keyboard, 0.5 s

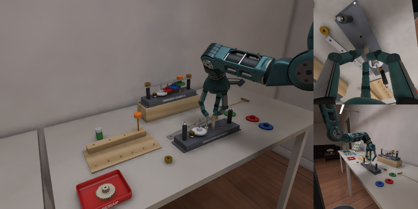R 213 359 728, 0 100 1, -50 1 -87, 23, tips 0 -21 152, 10 6 146, -24 14 155. Base. Camera 1257, -1 40 92, 100 3 0

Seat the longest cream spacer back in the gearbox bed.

> r19 z10 thumb 0 -2 0 index -10 -6 -4 middle 0 0 -1
